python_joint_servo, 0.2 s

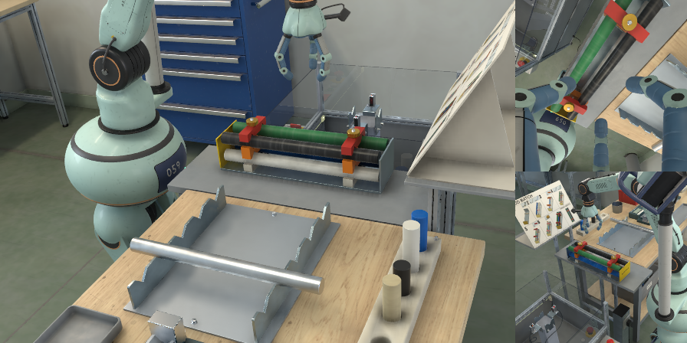R joints -1 17 86 0 72 87, 504 8 1168, 0 0 -100, 8 -100 0, 66, tips 0 -41 146, 36 20 147, -35 21 146. Torso joints 312. Base. Camera 1012 -1211 1687, -41 76 -50, 90 42 -11
arm.servo_j([-0.016, 0.301, 1.506, -0.003, 1.253, 1.512])
arm.gripper.move(0.066)
arm.move_thumb(0.000, -0.041, 0.146)
arm.move_index(0.036, 0.020, 0.147)
arm.move_middle(-0.035, 0.021, 0.146)
torso.move(0.312)
base.move(0.000, 0.000, 0.000)

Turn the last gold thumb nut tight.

finish()
